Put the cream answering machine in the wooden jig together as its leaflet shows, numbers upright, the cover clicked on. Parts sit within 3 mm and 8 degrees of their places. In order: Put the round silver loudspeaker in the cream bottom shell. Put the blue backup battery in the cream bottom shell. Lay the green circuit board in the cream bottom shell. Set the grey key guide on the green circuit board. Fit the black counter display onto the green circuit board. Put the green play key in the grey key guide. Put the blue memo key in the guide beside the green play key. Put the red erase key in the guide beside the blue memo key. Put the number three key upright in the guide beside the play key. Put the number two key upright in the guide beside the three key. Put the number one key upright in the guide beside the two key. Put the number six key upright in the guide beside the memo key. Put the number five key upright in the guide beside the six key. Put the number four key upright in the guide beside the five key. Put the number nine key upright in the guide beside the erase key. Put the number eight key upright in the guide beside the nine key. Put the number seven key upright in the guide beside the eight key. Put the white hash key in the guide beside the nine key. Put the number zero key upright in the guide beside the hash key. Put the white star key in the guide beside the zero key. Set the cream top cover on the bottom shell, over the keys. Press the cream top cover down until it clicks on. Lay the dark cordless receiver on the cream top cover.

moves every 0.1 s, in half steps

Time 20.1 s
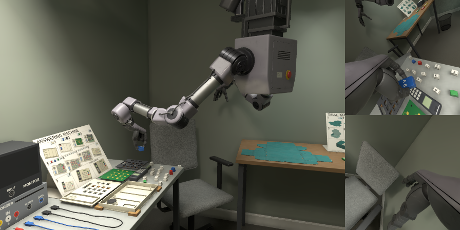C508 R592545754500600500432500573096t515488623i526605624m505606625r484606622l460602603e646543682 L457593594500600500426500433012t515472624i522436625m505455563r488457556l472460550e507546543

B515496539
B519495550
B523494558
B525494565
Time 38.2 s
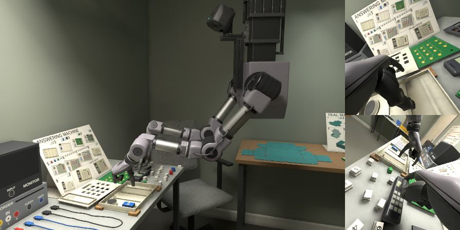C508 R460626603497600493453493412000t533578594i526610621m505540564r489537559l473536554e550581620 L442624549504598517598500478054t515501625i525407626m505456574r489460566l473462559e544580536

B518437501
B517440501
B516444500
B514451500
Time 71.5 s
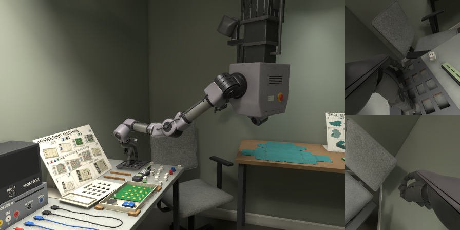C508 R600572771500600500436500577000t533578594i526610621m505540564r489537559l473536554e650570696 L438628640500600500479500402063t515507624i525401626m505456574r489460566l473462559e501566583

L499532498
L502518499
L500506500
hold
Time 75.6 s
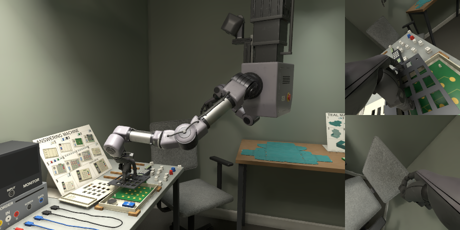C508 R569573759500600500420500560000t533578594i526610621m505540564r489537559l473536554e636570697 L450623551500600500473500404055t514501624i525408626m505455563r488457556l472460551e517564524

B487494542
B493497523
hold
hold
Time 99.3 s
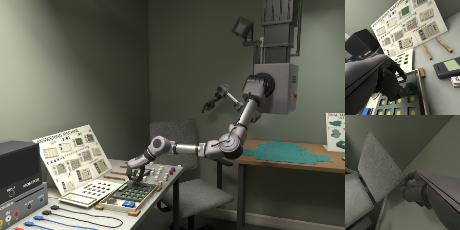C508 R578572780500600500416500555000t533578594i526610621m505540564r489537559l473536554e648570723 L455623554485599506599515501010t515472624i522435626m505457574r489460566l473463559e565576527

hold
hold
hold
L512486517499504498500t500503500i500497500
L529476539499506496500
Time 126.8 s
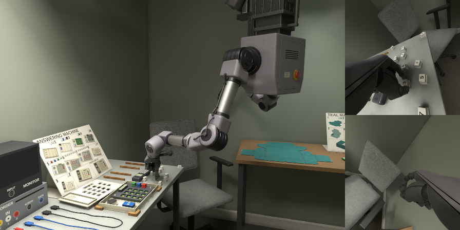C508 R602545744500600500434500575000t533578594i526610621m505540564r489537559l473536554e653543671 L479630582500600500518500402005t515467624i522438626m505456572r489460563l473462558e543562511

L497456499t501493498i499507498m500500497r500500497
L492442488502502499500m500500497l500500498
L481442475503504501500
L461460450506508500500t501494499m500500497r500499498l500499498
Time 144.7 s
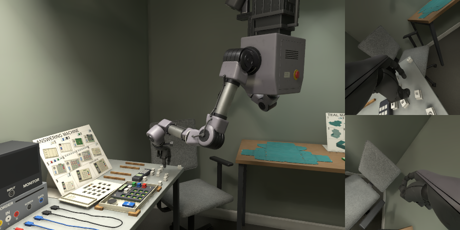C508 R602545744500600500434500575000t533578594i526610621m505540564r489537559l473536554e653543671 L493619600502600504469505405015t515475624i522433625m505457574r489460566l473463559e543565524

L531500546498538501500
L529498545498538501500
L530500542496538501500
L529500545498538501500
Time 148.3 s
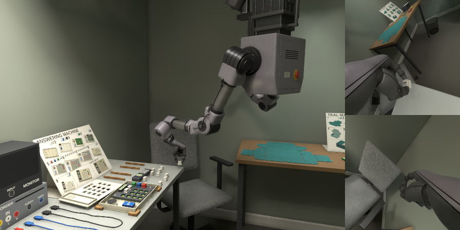C508 R602544744500600500434500575000t533578594i526610621m505540564r489537559l473536554e653543671 L511622627500600500412500452006t515469624i522439625m505457572r489460564l473463558e546560567

L484466474500470500500m500500497r500500497
L481484471500464500500m500500497l500500498
L480494467498460501500m500500497r500499497l500499498
L478498468498460501500
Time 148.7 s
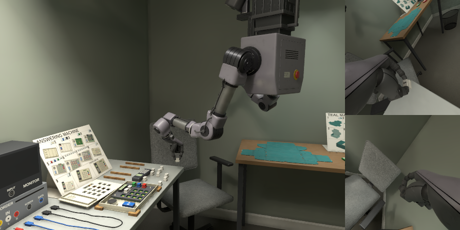C508 R602545744500600500434500575000t533578594i526610621m505540564r489537559l473536554e653543671 L507617621499600499427499432006t515468624i522439625m505457568r489460560l473462555e548564556

L478500468500460500500
L478502468500462500500
L480502469501462502500
L480500469499460503500
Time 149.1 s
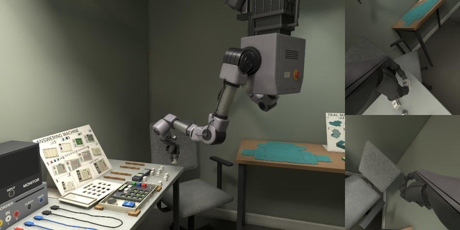C508 R602545744500600500434500575000t533578594i526610621m505540564r489537559l473536554e653543671 L502617614499600499450498414005t514468624i522439625m505457567r488459559l473462554e549567544

L480500467498460501500
L478500468500462500500
L478502468499462503500
L480502467499460503500
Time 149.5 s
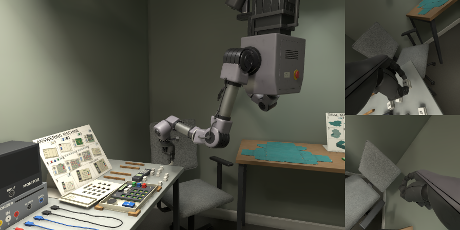C508 R602545744500600500434500575000t533578594i526610621m505540564r489537559l473536554e653543671 L498617607499600497477497403005t514468624i522439625m505457567r488459559l473462554e551568534

L480500469498460501500
L480500467498460501500
L478500468500462500500
L480500469500462500500
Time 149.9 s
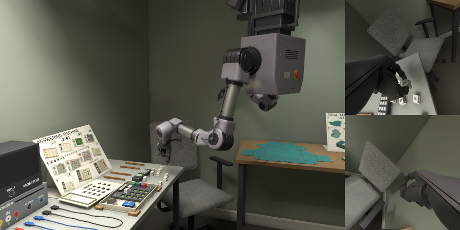C508 R602545744500600500434500575000t533578594i526610621m505540564r489537559l473536554e653543671 L493617600500600496506496400005t514468624i522439625m505457567r488459559l473462554e553568525

L478500468499460503500
L478500468499460503500
L478502468498460501500
L479500469498462501500
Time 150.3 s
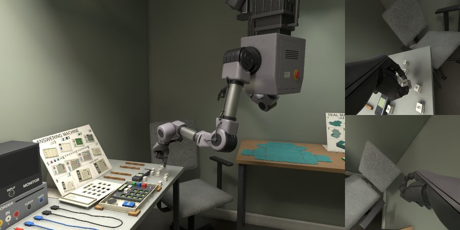C508 R602545744500600500434500575000t533578594i526610621m505540564r489537559l473536554e653543671 L489617593501600495535495406005t514468624i522439625m505457567r488459559l473462554e555567519

L480500469498460501500
L480500467498460501500
L478500468497460499500
L478500468497462499500
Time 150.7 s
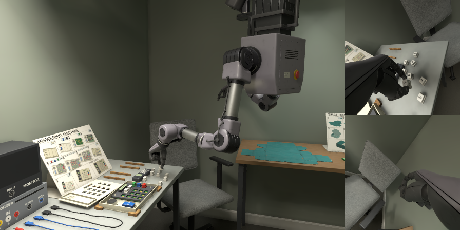C508 R602545744500600500434500575000t533578594i526610621m505540564r489537559l473536554e653543671 L484617586503600495561494421005t514468624i522439625m505457567r488459559l473462554e557567515

L478500468498462501500
L480502467498460501500
L480502469498460501500
L479500471498464501500
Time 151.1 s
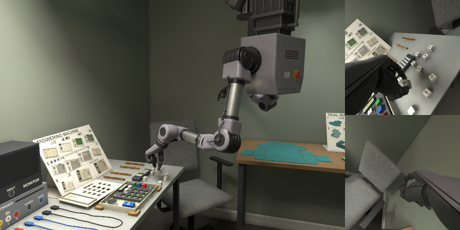C508 R602545744500600500434500575000t533578594i526610621m505540564r489537559l473536554e653543671 L480618579505600495581493442005t514468624i522439625m505457567r488459559l473462554e557567513

L487500481498478501500
L495500493
L500500500500498500500
hold
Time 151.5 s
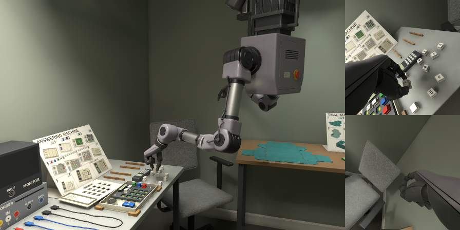C508 R602545744500600500434500575000t533578594i526610621m505540564r489537559l473536554e653543671 L478617577505600495586493450005t514468624i522439625m505457567r488459559l473462554e557566513

hold
L492500488497484499500
L484500474497468499500
L477500466500460500500
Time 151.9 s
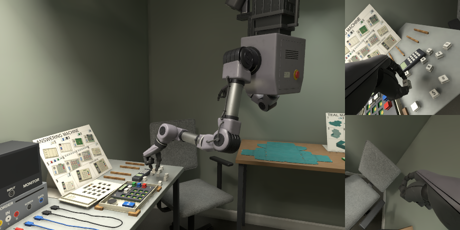C508 R602545744500600500434500575000t533578594i526610621m505540564r489537559l473536554e653543671 L476617574507600495592492461005t514468624i522439625m505457567r488459559l473462554e557566513

L477500466500460500500
L478500468499460498500
L478500468497460499500
L478500468497462499500
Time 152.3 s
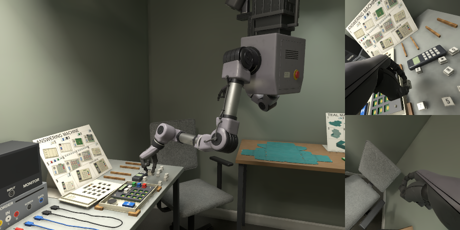C508 R602545744500600500434500575000t533578594i526610621m505540564r489537559l473536554e653543671 L472617567509600497599491489005t514468624i522439625m505457567r488459559l473462554e554566512

L480500467499462498500
L478500468499460498500
L478500468498462501500
L479500469498462501500
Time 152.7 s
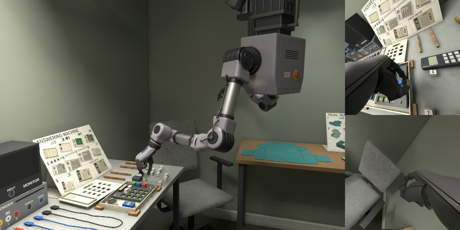C508 R602545744500600500434500575000t533578594i526610621m505540564r489537559l473536554e653543671 L467618560510599499598490518005t514468624i522439625m505457567r488459559l473462554e550565512

L480500467499460498500
L479498465499460498500
L478498468499462498500
L480500467499462498500
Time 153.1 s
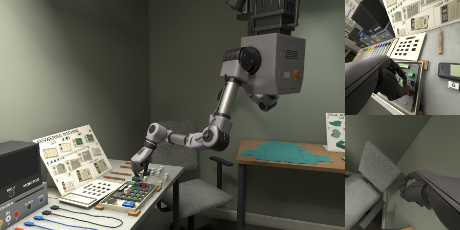C508 R602545744500600500434500575000t533578594i526610621m505540564r489537559l473536554e653543671 L463617553511599503588489546005t514468624i522439625m505457567r488459559l473462554e545563513

L478500468499460498500
L480500467499460498500
L480500469500462500500
L480500467500462500500
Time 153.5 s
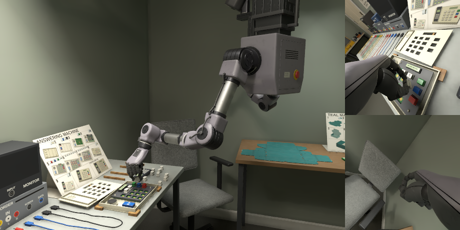C508 R602545744500600500434500575000t533578594i526610621m505540564r489537559l473536554e653543671 L458617546511599506571488569005t514468624i522439625m505457567r488459559l473462554e539561514

L480500467499460498500t502495499i499506498m500499499l500499499
L478498468499460498500
L478500468501460497500
L480500467502462499500
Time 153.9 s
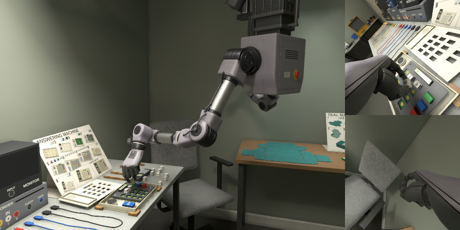C508 R602545744500600500434500575000t533578594i526610621m505540564r489537559l473536554e653543671 L454618539510599510547486587006t515469624i522439625m505456566r488459559l472461554e532559515

L480498467500462500500
L480500467499462498500
L479500469502462499500
L480504467502460499500
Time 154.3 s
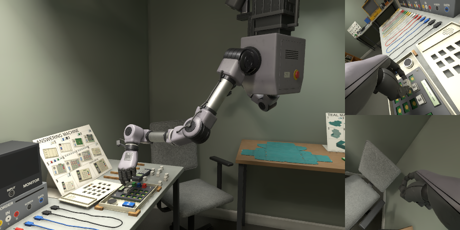C508 R602545744500600500434500575000t533578594i526610621m505540564r489537559l473536554e653543671 L449618533507599514521485597006t515469624i522439625m505456566r488459559l472461553e526555516

L482512468500464500500
L487530481500476500500
L495544493
L499532498
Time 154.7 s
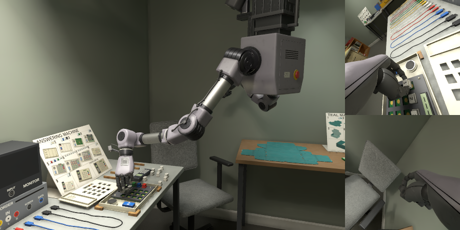C508 R602545744500600500434500575000t533578594i526610621m505540564r489537559l473536554e653543671 L446623528505599515503485599006t515469624i522439625m505456566r488459559l472461553e522553521

L502512499500500500500
hold
hold
hold
hold
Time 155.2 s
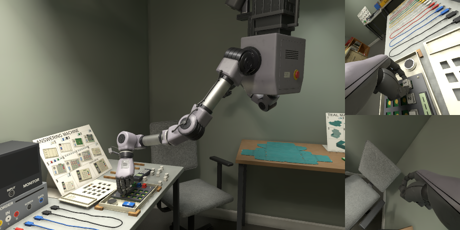C508 R602545744500600500434500575000t533578594i526610621m505540564r489537559l473536554e653543671 L446625528505599515503485599006t515469624i522439625m505456566r488459559l472461553e522554522

hold
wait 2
L498500501497506499500
L496502501497514497500
L497504503
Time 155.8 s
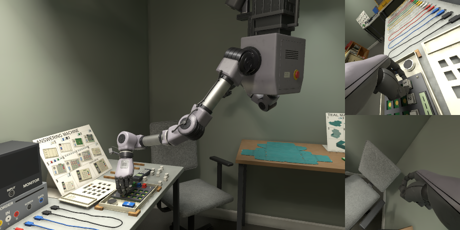C508 R602545744500600500434500575000t533578594i526610621m505540564r489537559l473536554e653543671 L446625528507599513508486599006t515469624i522439625m505456566r488459559l472461553e522554523

L500506500
L499506498
L499504496
L500502500
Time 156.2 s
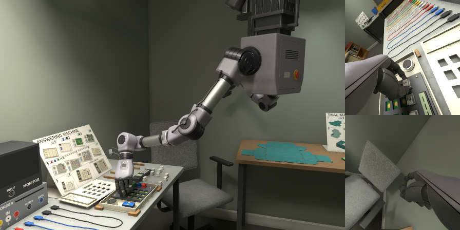C508 R602545744500600500434500575000t533578594i526610621m505540564r489537559l473536554e653543671 L446626528507599513509486599005t515468624i522441625m505456566r488459559l472461553e522554523

L500504500t500496499i500503499
Lt500499500i500499500
Lt500501500i500499500
Lt500501500i500499500
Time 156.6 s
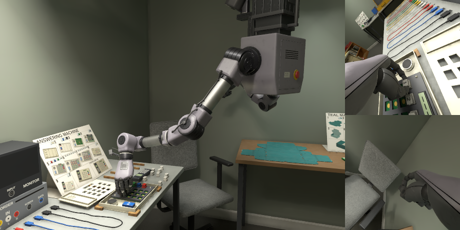C508 R602545744500600500434500575000t533578594i526610621m505540564r489537559l473536554e653543671 L446627528507599513509486599006t515469624i522439625m505456566r488459559l472461553e522554524

Lt500502500i500498500
Lt500502500i500498500
Lt500503500i500497500
Lm500500501r500500501l500500501
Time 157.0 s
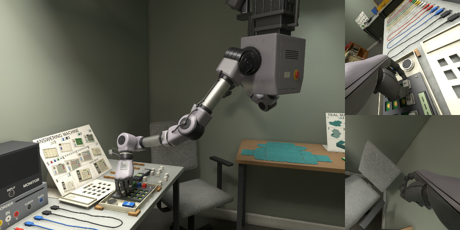C508 R602545744500600500434500575000t533578594i526610621m505540564r489537559l473536554e653543671 L446627528507599513509486599011t515472624i522436625m505456566r488459559l472461553e522554524

Li500498500m500501504r500501503l500501503
Li500498500m500501505r500501505l500501504
Lt500501500m500500505r500501505l500501504
L499492498m500500504l500501503
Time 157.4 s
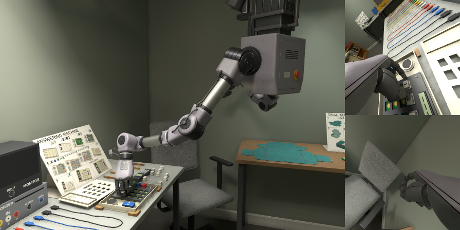C508 R602545744500600500434500575000t533578594i526610621m505540564r489537559l473536554e653543671 L446626528507599513509486599013t515473624i522434625m505456572r489460564l473462558e522554524

L499484498r500500502
L499480498
L499482498m500500501
L499488498
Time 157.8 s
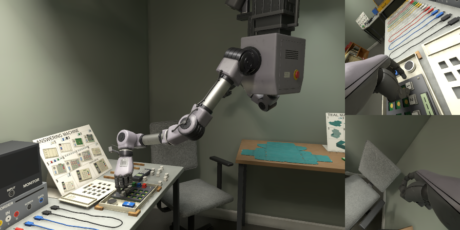C508 R602545744500600500434500575000t533578594i526610621m505540564r489537559l473536554e653543671 L446623527507599513509486599013t515473624i522434625m505457574r489460566l473462559e522553521

hold
L501500502500502500500
hold
L500500500
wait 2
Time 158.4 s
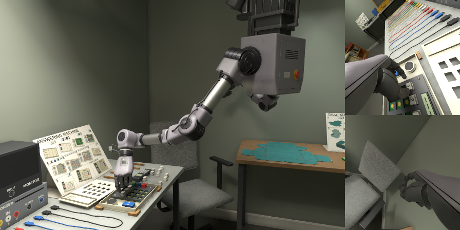C508 R602545744500600500434500575000t533578594i526610621m505540564r489537559l473536554e653543671 L446622527507599513509486599013t515473624i522434625m505457574r489460566l473462559e522553521

L505488520500508500500i500499500
L512478540498518501500t501495499i500503499m500500499r500500499l500500499
L520486561496528501500t500499500i500500501m500500501r500500501l500500501
L524496574496534501500t501499500i500501500m500500499r500500501
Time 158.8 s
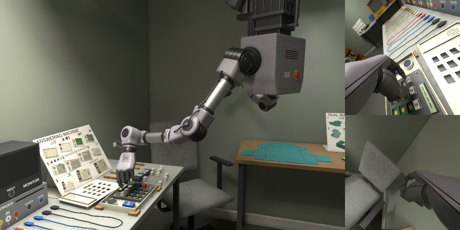C508 R602545744500600500434500575000t533578594i526610621m505540564r489537559l473536554e653543671 L448619535508599511521488597010t515471624i522435625m505456574r489460565l473462559e525556522

L527502582496538501500t501497499i500503499m500500498r500500498l500500499
L525500582497540503500t500501500i500501500m500500499r500500499l500500501
L525500582499538503500i500499501m500500501r500500501l500500501
L526500580499538503500i500498501r500500502l500500501
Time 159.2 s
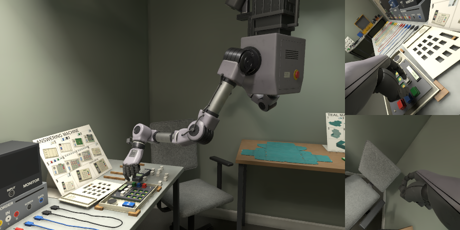C508 R602545744500600500434500575000t533578594i526610621m505540564r489537559l473536554e653543671 L453619552509599506547490587010t515471624i522435625m505457573r489460565l473463560e533561530

L524502581497538503500t500502501r500500501
L526502580498538505500
L526500580499538504500
L526500580499538504500
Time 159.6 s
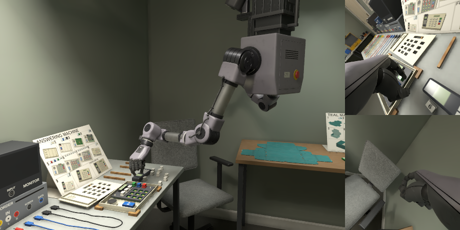C508 R602545744500600500434500575000t533578594i526610621m505540564r489537559l473536554e653543671 L459619569507600502570493571012t515473624i522435626m505456574r489460566l473462560e541565539

L524500581499538504500
L524500581499538504500
L526502580501538504500
L527502582501538504500
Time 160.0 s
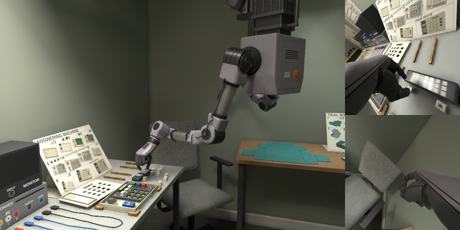C508 R602545744500600500434500575000t533578594i526610621m505540564r489537559l473536554e653543671 L464619586505600500588496548012t515473625i522435626m505456574r489460566l473462560e549566548

L526500578501538504500
L526500578501538504500
L526502580501538504500
L525506576501536504500
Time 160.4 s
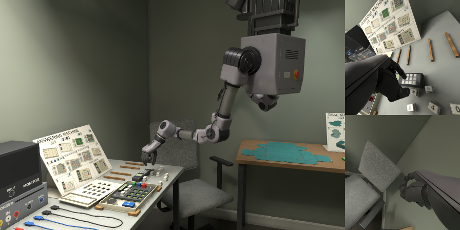C508 R602545744500600500434500575000t533578594i526610621m505540564r489537559l473536554e653543671 L470619603502600499598498522012t515473625i522435626m505456574r489460566l473462560e555566556

L519518559501528504500
L514530540503520501500
L507524519503510501500
L502510506
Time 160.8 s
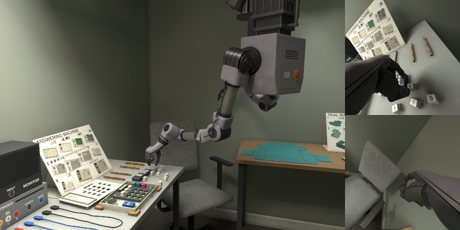C508 R602545744500600500434500575000t533578594i526610621m505540564r489537559l473536554e653543671 L473624612500600499600500506012t515473625i522435626m505456574r489460566l473462560e557565559

hold
L500500500500500500500
hold
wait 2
L499514498500502500500
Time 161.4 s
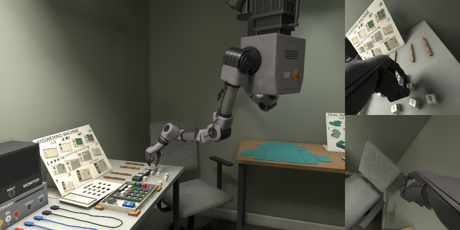C508 R602545744500600500434500575000t533578594i526610621m505540564r489537559l473536554e653543671 L473624613500600500600500506012t515473625i522435626m505456574r489460566l473462560e557565560

L499528498502504499500
L499532498502504499500
L499526498
L500514500
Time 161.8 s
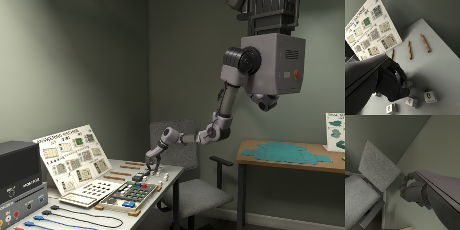C508 R602545744500600500434500575000t533578594i526610621m505540564r489537559l473536554e653543671 L472630612500600500600500503012t515473625i522435626m505456574r489460566l473462560e556565559

hold
L500500500
Lt500497500i500501500
Lt500494500i500505500
hold
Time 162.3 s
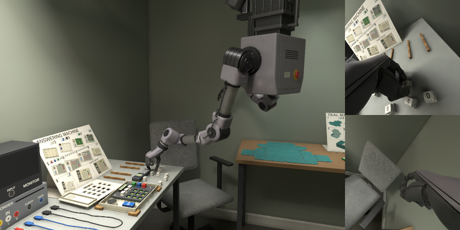C508 R602545744500600500434500575000t533578594i526610621m505540564r489537559l473536554e653543671 L472631612500600500600500503009t515471625i522436626m505456574r489460566l473462560e556565559

Lt500495500i500505500
Lt500495500i500505500
Lt500495500i500505500
Lt500497499i500503499
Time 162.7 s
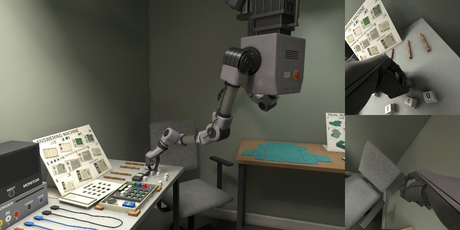C508 R602545744500600500434500575000t533578594i526610621m505540564r489537559l473536554e653543671 L472630612500600500600500503003t515467625i522440626m505456574r489460566l473462560e556565559

Lt501494498i500506498m500500497r500500497l500500498
L500498500
L500478500t501492498i499508498m500500497r500500497l500500497
L499454498m500500497r500500497
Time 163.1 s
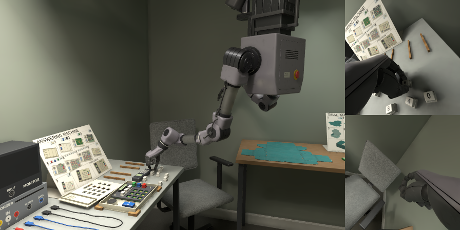C508 R602545744500600500434500575000t533578594i526610621m505540564r489537559l473536554e653543671 L472629612500600500600500503002t515466625i522441626m505456571r489460563l473462558e557565559

L498440488
L494442470501500502500m500500497r500500497l500500498
L485462435499500504500
L482486407500502506500m500500497r500499498l500499498
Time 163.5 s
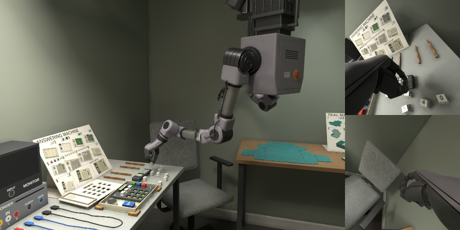C508 R602544744500600500434500575000t533578594i526610621m505540564r489537559l473536554e653543671 L471618605498600501600502503002t514466625i521441626m505456568r489460560l473462555e558567552

L480498395502502506500
L479500393502502506500
L477500394502500506500
L476500392502500506500
